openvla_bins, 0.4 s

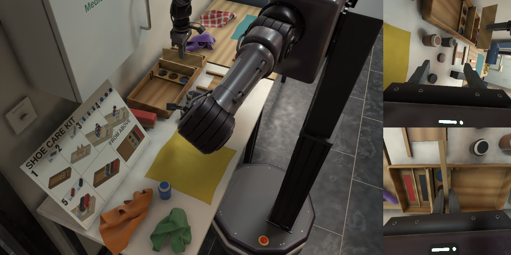R -40 -310 1427, 0 67 74, -34 70 -63, 7. L 13 -81 1223, -4 -16 99, 20 -97 -15, 70. Base. Camera 1781, 0 -67 -74

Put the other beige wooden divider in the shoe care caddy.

102 131 135 128 135 136 1 110 177 95 84 106 132 169 128 128 128
